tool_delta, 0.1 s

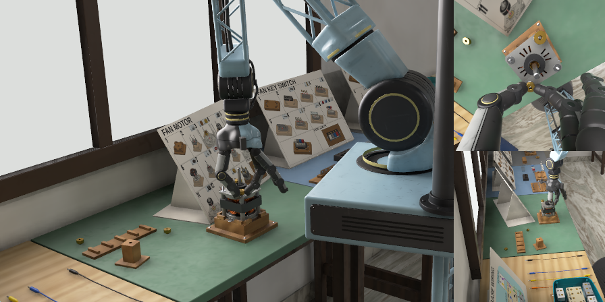R 4 589 1634, 0 100 -1, 98 1 18, 9, tips 0 -14 177, 30 105 171, 0 18 176, -30 106 171. Base. Camera 1524, -2 29 96, 100 6 0

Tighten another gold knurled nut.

R503502500500501547491t500512496i500492505m500492497r500493503 B500500500
